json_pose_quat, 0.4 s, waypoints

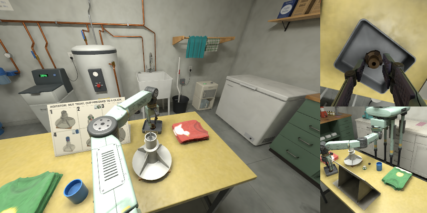R 853 -124 852, 0 0 -100, -28 96 0, 38. Base. Camera 243 -23 1365, 83 -22 -52, -25 -97 0
{"arm": {"position": [0.853, -0.124, 0.852], "rotation": [0.000, 0.141, -0.990, -0.001], "gripper": 0.038}, "base": [0.000, 0.000, 0.000]}

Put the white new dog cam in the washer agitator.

{"arm": {"position": [0.834, -0.106, 0.947], "rotation": [-0.001, 0.166, -0.986, 0.000]}}
